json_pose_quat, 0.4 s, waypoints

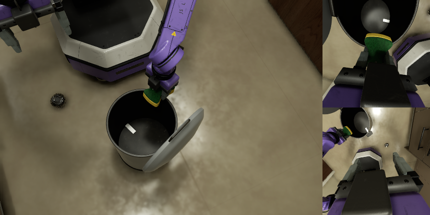R 462 -227 787, 0 0 -100, 0 -100 0, 94. L 527 15 421, 2 -9 -100, -93 -36 1, 43. Camera 862 -158 1278, -30 17 -94, 42 91 3
{"right": {"position": [0.462, -0.227, 0.787], "rotation": [0.000, 1.000, 0.000, 0.000], "gripper": 0.094}, "left": {"position": [0.527, 0.015, 0.421], "rotation": [0.030, 0.824, -0.564, 0.032], "gripper": 0.043}}

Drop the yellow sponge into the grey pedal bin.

{"right": {"position": [0.462, -0.226, 0.787]}, "left": {"position": [0.570, -0.059, 0.358], "rotation": [0.043, 0.823, -0.562, 0.067], "gripper": 0.041}}
